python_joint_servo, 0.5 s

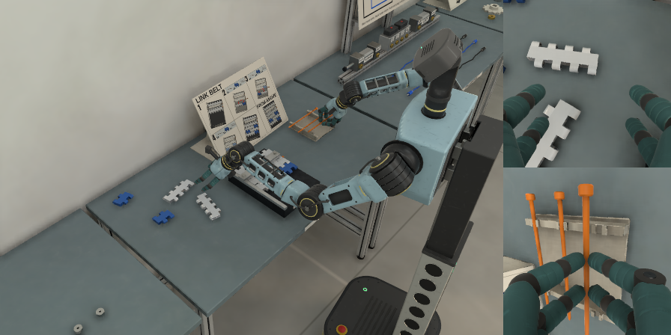R joints 44 68 -66 107 -138 58 59, 526 -338 59, 49 -9 -86, -85 15 -50, 1, tips 19 -9 130, 19 8 130, -19 8 130, -19 -10 130. L joints 39 7 -13 64 3 -63 107, 709 246 87, 64 8 -77, 12 -99 0, 78, tips 19 47 131, 19 -47 131, -19 -47 131, -19 48 131. Torso joints 788. Base. Camera -154 1258 1327, 41 -62 -67, -83 -55 0
right.servo_j([0.774, 1.179, -1.161, 1.866, -2.405, 1.014, 1.024])
right.gripper.move(0.001)
right.move_thumb(0.019, -0.009, 0.130)
right.move_index(0.019, 0.008, 0.130)
right.move_middle(-0.019, 0.008, 0.130)
right.move_ring(-0.019, -0.010, 0.130)
left.servo_j([0.688, 0.127, -0.219, 1.114, 0.049, -1.098, 1.863])
left.gripper.move(0.078)
left.move_thumb(0.019, 0.047, 0.131)
left.move_index(0.019, -0.047, 0.131)
left.move_middle(-0.019, -0.047, 0.131)
left.move_ring(-0.019, 0.048, 0.131)
torso.move(0.788)
base.move(0.000, 0.000, 0.000)

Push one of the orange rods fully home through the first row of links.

right.servo_j([0.800, 1.150, -1.150, 1.950, -2.420, 1.129, 1.078])
right.gripper.move(0.000)
right.move_thumb(0.019, -0.006, 0.128)
right.move_index(0.019, 0.003, 0.127)
right.move_middle(-0.019, 0.002, 0.127)
right.move_ring(-0.019, -0.004, 0.127)
left.move_thumb(0.019, 0.048, 0.131)
left.move_middle(-0.019, -0.048, 0.131)
left.move_ring(-0.019, 0.047, 0.131)
